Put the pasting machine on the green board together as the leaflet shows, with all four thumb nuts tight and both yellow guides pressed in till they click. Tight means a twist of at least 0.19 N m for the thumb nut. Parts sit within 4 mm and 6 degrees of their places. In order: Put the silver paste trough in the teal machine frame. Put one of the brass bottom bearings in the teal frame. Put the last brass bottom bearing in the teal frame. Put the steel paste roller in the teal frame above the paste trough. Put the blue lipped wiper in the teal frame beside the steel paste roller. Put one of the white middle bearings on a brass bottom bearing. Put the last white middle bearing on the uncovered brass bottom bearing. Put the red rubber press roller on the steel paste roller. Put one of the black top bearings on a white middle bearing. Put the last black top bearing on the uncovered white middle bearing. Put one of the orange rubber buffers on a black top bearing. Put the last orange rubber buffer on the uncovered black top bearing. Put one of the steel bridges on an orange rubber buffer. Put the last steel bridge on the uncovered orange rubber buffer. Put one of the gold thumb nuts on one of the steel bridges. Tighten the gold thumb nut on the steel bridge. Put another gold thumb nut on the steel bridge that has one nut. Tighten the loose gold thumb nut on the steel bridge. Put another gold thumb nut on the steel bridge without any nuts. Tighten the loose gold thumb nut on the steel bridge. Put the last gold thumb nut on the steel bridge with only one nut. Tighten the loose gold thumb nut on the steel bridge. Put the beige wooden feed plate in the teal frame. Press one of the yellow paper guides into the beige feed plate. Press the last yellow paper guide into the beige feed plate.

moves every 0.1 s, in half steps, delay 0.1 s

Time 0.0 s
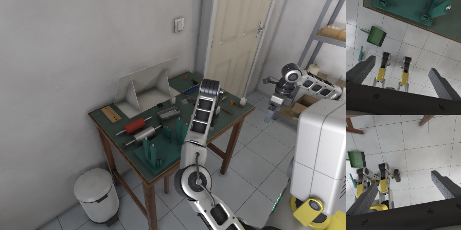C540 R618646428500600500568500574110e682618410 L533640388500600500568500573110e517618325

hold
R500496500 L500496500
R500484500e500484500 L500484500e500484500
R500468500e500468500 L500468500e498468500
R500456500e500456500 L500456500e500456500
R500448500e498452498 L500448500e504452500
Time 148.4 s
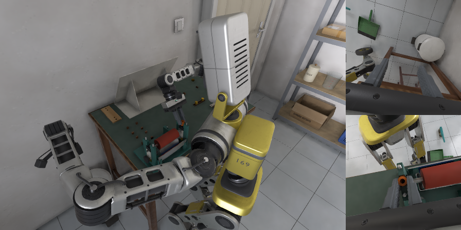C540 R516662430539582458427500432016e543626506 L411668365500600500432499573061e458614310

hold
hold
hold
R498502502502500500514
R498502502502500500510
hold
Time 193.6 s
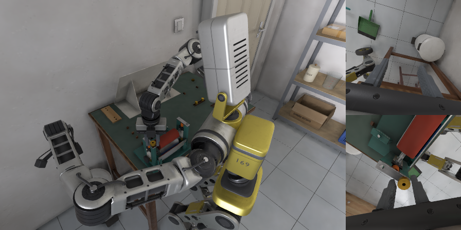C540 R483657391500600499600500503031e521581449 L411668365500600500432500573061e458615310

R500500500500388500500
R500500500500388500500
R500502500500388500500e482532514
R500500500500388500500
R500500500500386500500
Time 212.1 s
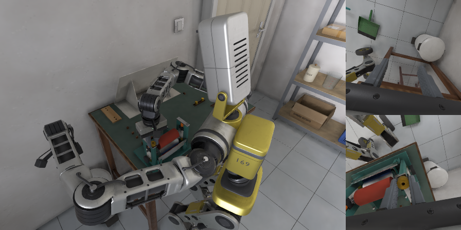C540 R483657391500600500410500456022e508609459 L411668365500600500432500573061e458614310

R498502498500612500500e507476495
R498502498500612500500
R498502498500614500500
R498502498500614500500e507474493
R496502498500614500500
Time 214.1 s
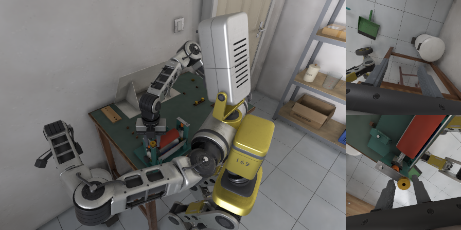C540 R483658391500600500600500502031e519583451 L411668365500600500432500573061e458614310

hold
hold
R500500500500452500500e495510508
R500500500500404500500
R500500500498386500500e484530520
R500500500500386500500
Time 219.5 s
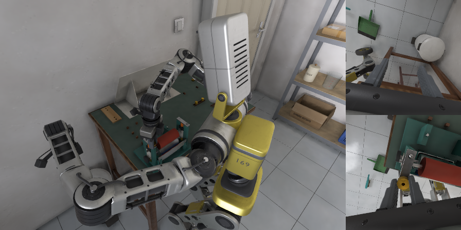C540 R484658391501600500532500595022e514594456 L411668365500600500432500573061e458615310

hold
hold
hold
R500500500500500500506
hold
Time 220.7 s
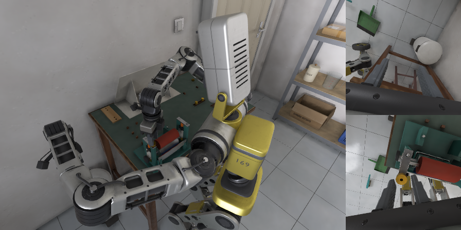C540 R485651393500600500531500595032e515592457 L411668365500600500421500561061e458615310

R566482597500476498500e554488600 L500500502500450500500
R570494600500474498500 L500500500500464500500
R572504600500472498500 L500500500500482500500
R572508602502472498500 L500500500500494500500
R572510602502474498500
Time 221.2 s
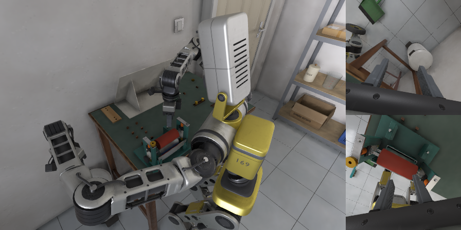C540 R503648419500600499508501600038e529591483 L411668365500600500405500531061e458614310

R570512602500474500500e595532588
R570514602500474498500e606538581
R572516602500474498500e617546571
R572516600502472498500
R572516600502472498500
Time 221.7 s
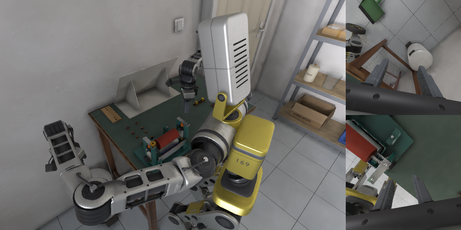C540 R519651444500600499486501599038e556601506 L411668365500600500405500531061e458614310

R570518602502474498500
R570518602500474498500
R570518600500472498500
R570518600502472500500
R572518602502474500500
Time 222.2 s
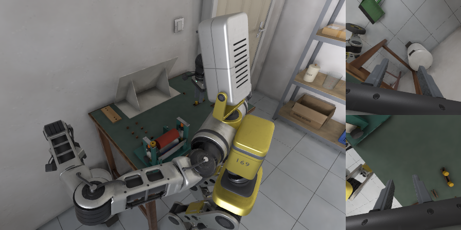C540 R538656471500600499462501592038e594619513 L411668365500600500405500531061e458614310

R572518602502474498500
R570520602502474498500
R570522602502474498500e576540444
R570522602500472498500e568522447
R570524602500472500500e558494448
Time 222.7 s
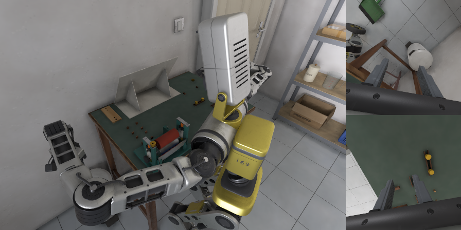C540 R558661501500600499439500579038e624631499 L411668365500600500405500531061e458614310

R570526600502474500500e549470453
R570528602504474500500e534474463
R570530602502474498500
R570534600502474498500
R568540598502474498500
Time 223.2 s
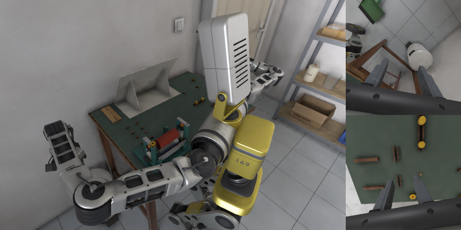C540 R577669527500600499421500562038e635628488 L411668365500600500405500531061e458614310

R566546595502476500500
R561558591502476500500e490504515
R554566580502480498500e486506519
R537564554502486498500e486502517
R521552528502492498500e495500508
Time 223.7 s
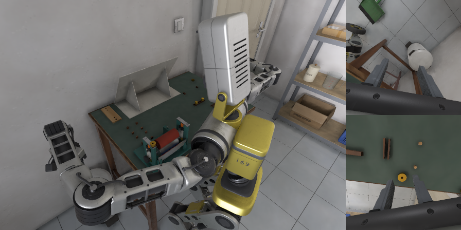C540 R592683550500600499411500545038e633628490 L411668365500600500405500531061e458614310

R507530511e498502504
hold
R500502500
hold
hold
hold
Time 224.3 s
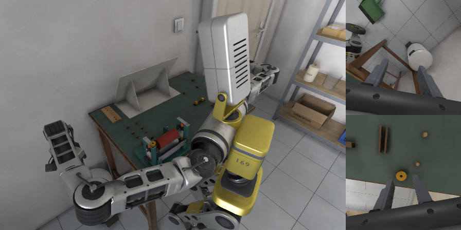C540 R594689552500600500410500543038e632628492 L411668365500600500405500531061e458614310

R504520498500500502500
R507538495
R506542497
R502536498
R500520500
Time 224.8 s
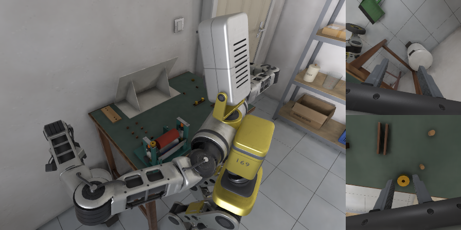C540 R595696552500600500410500543038e633628491 L411668365500600500405500531061e458614310

R500506500
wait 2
R500500500500502500462
hold
R500500500500500500500
hold
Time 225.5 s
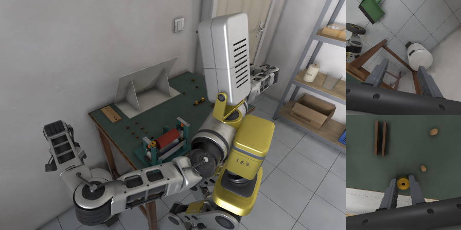C540 R595698552500600500410500543023e632628492 L411668365500600500405500531061e458614310

hold
hold
R496472498500498500500
R491446491500494500500
R473430467500482500500
R452426441500470500500e516502482
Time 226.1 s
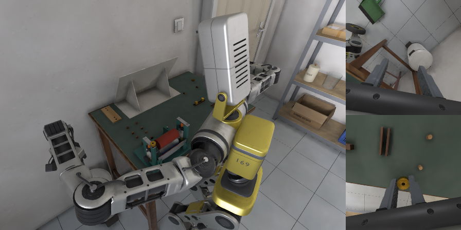C540 R594692551499600500409499541023e633627491 L411668365500600500405500531061e458614310

R440432423500462500500e514506485
R432444415498456500500
R427456410498452500500
R425464406498452500500
R424468404498452500500
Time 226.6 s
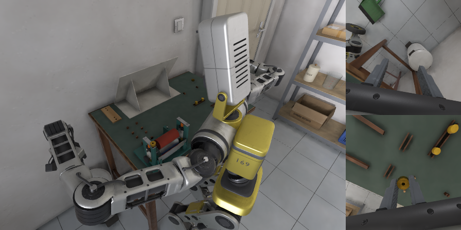C540 R576674528500600501400500502023e636627487 L411668365500600500405500531061e458614310

R423470406498450500500e477504530
R421474405498450500500e462508540
R422476403498450500500
R422478401498450500500 L500500500
R422478403498450500500
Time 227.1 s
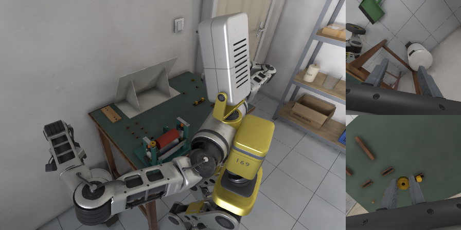C540 R556667503500600501409501457023e628628496 L411668365500600500405500531061e458614310

R422480403496450500500
R420480403496450502500
R420480401498450502500
R422482401498450500500e349478541
R422482401498450500500e345470524
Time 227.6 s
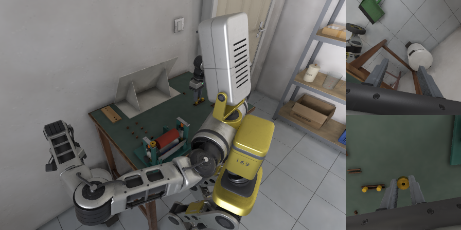C540 R535661477500600500438500421023e599625512 L411668365500600500405500531061e458614310

R420482401498450500500
R420482401498450500500
R422482401498450502500
R422482401498450502500e358476451
R422482401500450502500e368476438
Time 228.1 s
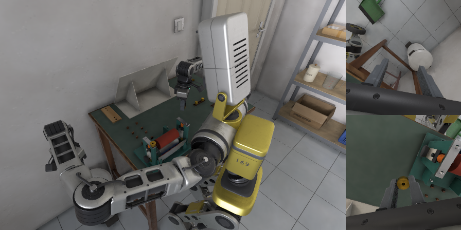C540 R515656451500600500480500402023e556618511 L411668365500600500405500531061e458614310

R420484401500450500500e379478427
R420486401498448500500e398470421
R422486403498450502500e414462415
R425486408500452502500e425474414
R434490419500458502500e438490421
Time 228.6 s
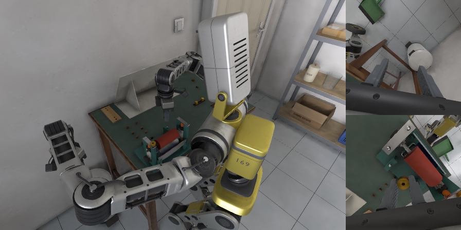C540 R494652425501600500527500404023e526610491 L411668365500600500405500531061e458614310

R445492432498466502500e453494431
R452494443498470502500
R453496445500472500500
R455500445500472500500
R459504449500474502500
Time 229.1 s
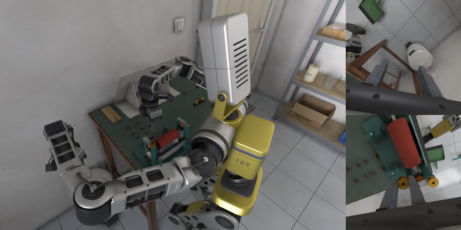C540 R480650407501600500555500416023e513609472 L411668365500600500405500531061e458614310

R470516463500480502500
R482528478500488500500
R491522491
hold
hold
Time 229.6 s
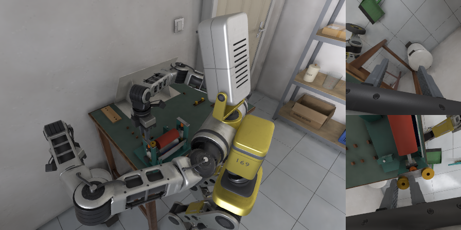C540 R475654400501600501565500424023e508612462 L411668365500600500405500531061e458614310

hold
R500506502498500502500
R500512502
R500514502500502502500
R500512500
hold
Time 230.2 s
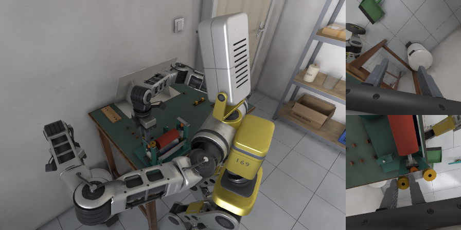C540 R474656401500600500565500424023e509613463 L411668365500600500405500531061e458614310

hold
R500504500500546500500e504488502
R500504502500594500500
R500504502500614498500
R500504502500616498500e504486500
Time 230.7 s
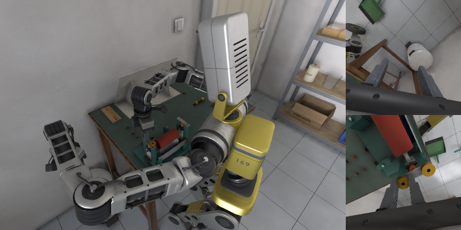C540 R474657401499600500536500407022e509611464 L411668365500600500405500531061e458614310

R500504502500616500500
R500504500500614500500
R500504500500614500500e504484498
R500504500500616500500
R500504500500616500500e506478497
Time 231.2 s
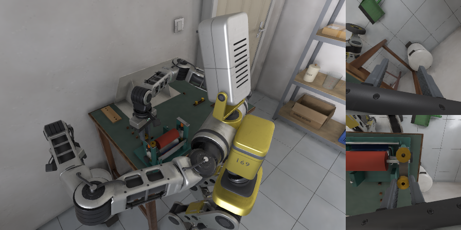C540 R474657401499600500444500417022e510607464 L411668365500600500405500531061e458614310

R500504500500616500500
R500504500500616500500
R500504500500616500500e507478495
R500504498500616500500
R500504498500616500500e509476495
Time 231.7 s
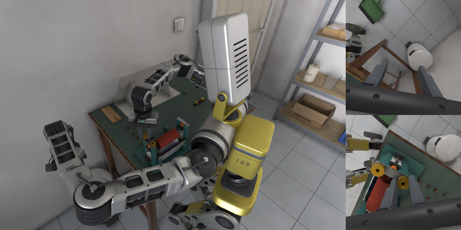C540 R475657401500600501402500519022e512602463 L411668365500600500405500531061e458615310

R500504498500616500500
R498504498500616500500e509474491
R498504498500616500500
R498504498500616500500e511472489
R498504498500616500500
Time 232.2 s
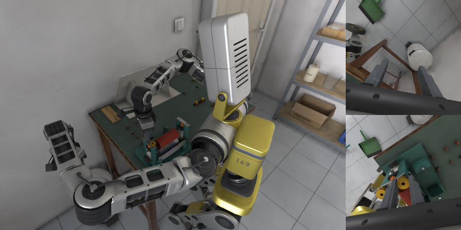C540 R475657401500600500470500595022e514595461 L411668365500600500405500531061e458614310

R498504498500616500500e512472485
R498504500500616500500
R498504500500614500500e514470481
R498504500500616500500
R496504500500616500500
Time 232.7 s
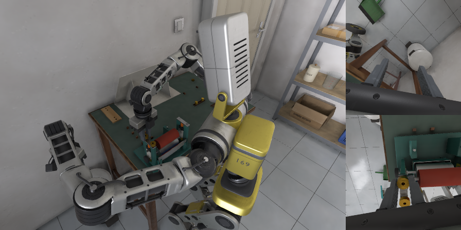C540 R475657400501600500569500572022e517587457 L411668365500600500405500531061e458614310

R498504500500616500500e517470474
R498504500502608500500
R498504502502568500500
R498504502500526500514
R498504502500504500509
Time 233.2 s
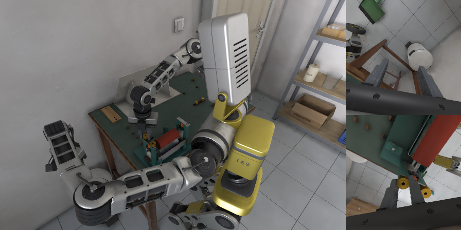C540 R475657400500600499599500488022e521581451 L411668365500600500405500531061e458615310

hold
hold
hold
hold
R500500500500454500500
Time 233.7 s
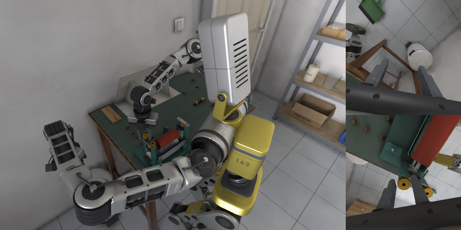C540 R474657401500600499599500487031e521581451 L411668365500600500405500531061e458614310

R502500500500406500500e488520519
R500500500500388500500
R500500500500388500500
R500500500500388500500e486528521
R500500500500388500500
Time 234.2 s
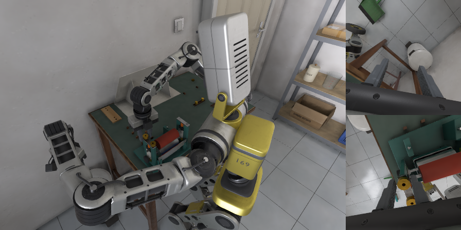C540 R475657401501600500575500567031e518587456 L411668365500600500405500531061e458614310

R500500500500388500500
R500500500500388500500e488528515
R500500500500386500500
R500500500500386500500e491524509
R500500500500388500500
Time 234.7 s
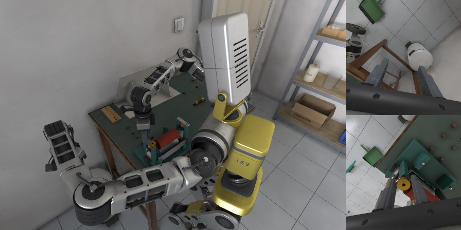C540 R475657400500600500478500598031e514594460 L411668365500600500405500531061e458614310

R500500500500388500500e491522507
R500500500500386500500
R500500500500386500500
R500502500500388500500e494520503
R500500500500388500500
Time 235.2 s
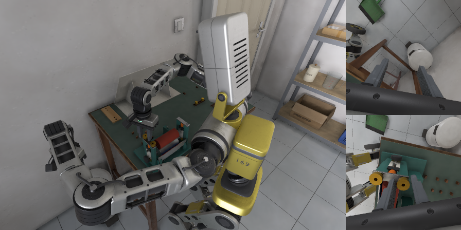C540 R475657401500600500408500539031e512601462 L411668365500600500405500531061e458614310

R500498500500386500500
R500500500500386500500e494520503
R500502500500388500500
R502500500500388500500e496514502
R500500500500386502500
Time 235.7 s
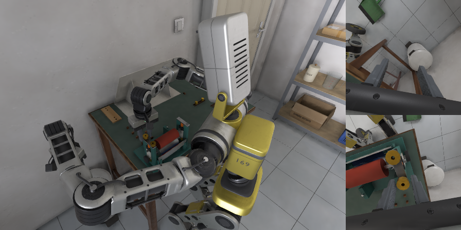C540 R475657401500600500427500431031e510607463 L411668365500600500405500531061e458614310

R500500500500386502500
R500500500500388500500e496514500
R500500500500388500500
R500500500500386500500
R500500500500394500500e498512502
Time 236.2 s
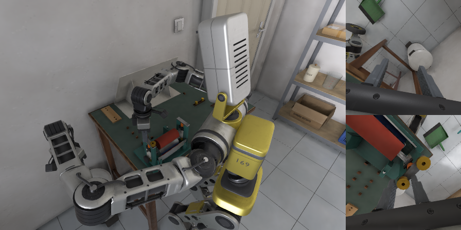C540 R475657401500600500524500403031e509611464 L411668365500600500405500531061e458615310

R500500500500434500500
R500500500500476500487
hold
hold
R500500500
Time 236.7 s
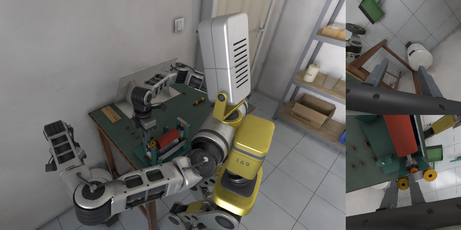C540 R475657401500600500561500420023e509613464 L411668365500600500405500531061e458614310

hold
R500500500500500500493
R500500500500500500504
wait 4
R500500500500548500500
R500500500500594500500e504486500
R500500500500612500500
R500500500500612500500
R500500500500612500500e504482498
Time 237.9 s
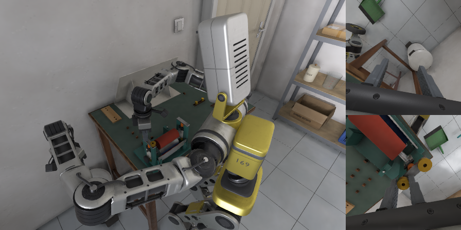C540 R475657401500600500520500402022e509611464 L411668365500600500405500531061e458615310

R500500500502614500500
R500500500500614500500
R500500500500612500500e504480496
R500500500500612500500
R500500500500614500500
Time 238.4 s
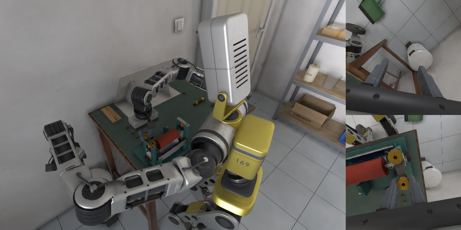C540 R475657401500600500418500442022e510606463 L411668365500600500405500531061e458615310

R500500500500614500500e507478495
R500500500500614500500
R500500500500614500500
R500500500500612500500e507476493
R500500500500612498500
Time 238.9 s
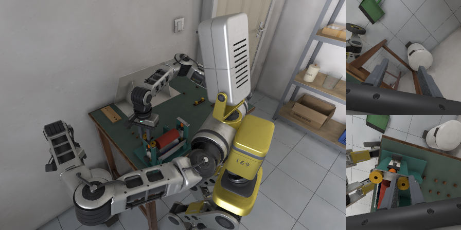C540 R475657401500600500410500543022e512601462 L411668365500600500405500531061e458615310

R500500500500614500500e509474493
R500500500500614500500
R500500500500614500500e511472489
R500500500500612500500
R500500500500612500500
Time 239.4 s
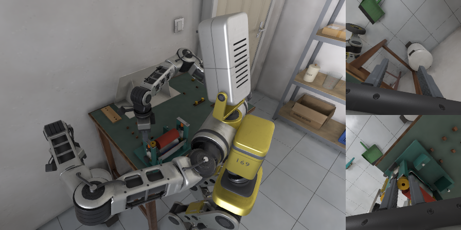C540 R475657401500600500494500600022e515594460 L411668365500600500405500531061e458614310

R500500500500614500500e514470485
R500500500500614500500
R500500500500612500500e516468482
R500500500500612500500
R500500500500614500500
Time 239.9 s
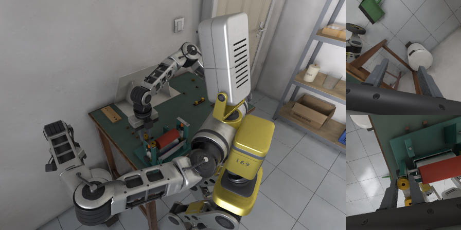C540 R475657401500600499584500555022e518586456 L411668365500600500405500531061e458614310

R500500500500606500500e517470476
R500500500500566500500
R500500500500524500515
R500500500500504500509
hold
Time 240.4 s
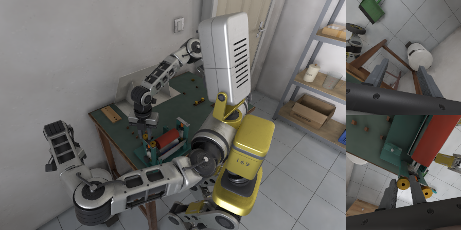C540 R475657401500600499599500486037e521581452 L411668365500600500405500531061e458614310

hold
hold
hold
R500500500500452500500
R500500500500406500500e486526523
R500500502500388500500
